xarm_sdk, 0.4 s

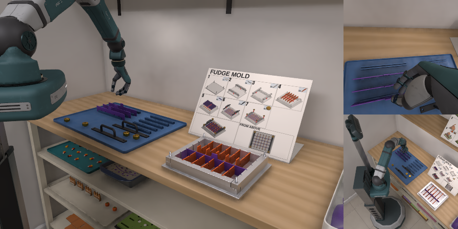R 292 566 982, -55 18 -82, 82 -5 -57, 11, tips 15 34 125, 24 60 126, 6 60 125. Base. Camera 336 -772 1309, 17 93 -33, 98 -18 0
arm.set_servo_cartesian([291.9, 566.2, 982.3, -145.3, -7.2, 81.7])
arm.set_gripper_position(98)
arm.move_thumb(14.6, 34.0, 124.5)
arm.move_index(24.1, 60.2, 125.8)
arm.move_middle(6.1, 60.2, 125.4)
base.move(0.0, 0.0, 0.0)

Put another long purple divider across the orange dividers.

arm.set_servo_cartesian([300.5, 598.9, 956.1, -157.9, -17.3, 106.1])
arm.set_gripper_position(106)
arm.move_thumb(14.6, 33.0, 124.5)
arm.move_index(24.0, 60.2, 125.9)
arm.move_middle(6.1, 60.3, 125.4)
base.move(0.1, 0.0, 0.0)
